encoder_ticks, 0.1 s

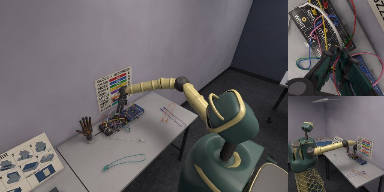R joints 106 23 56 68 -62 -57 -10, 975 -111 148, 16 17 -97, 71 -71 -1, 11. Torso joints 655. Base. Camera -9 565 1152, 58 -58 -58, -70 -72 3
3252,2308,2681,2821,1345,1394,1934,11,655,0,0,2048

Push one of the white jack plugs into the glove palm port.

3230,2319,2672,2847,1316,1465,1980,0,656,0,0,2048
